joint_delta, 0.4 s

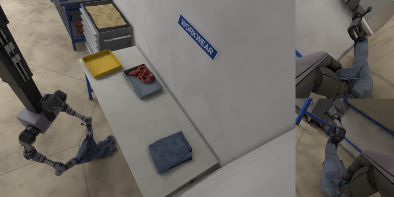R joints -17 10 97 69 -65 -87, 309 -149 243, 14 34 -93, 35 86 37, 0, tips 12 42 123, 21 50 126, 5 57 124, -11 51 123, -29 50 109. L joints -20 9 99 68 -59 -84, 309 149 244, 17 -32 -93, -44 82 -37, 0, tips 12 -50 122, 22 -64 125, 5 -65 126, -12 -57 121, -30 -58 109. Torso joints 35. Base. Camera 947 -549 2415, -6 58 -81, 94 32 16

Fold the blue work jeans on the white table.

R499500504499500503500t508532482i498478489m500495497r500498499l500500500 L499500503498500502500t507472483i498520492m500513495r500500500l500499500 T544 B500500500
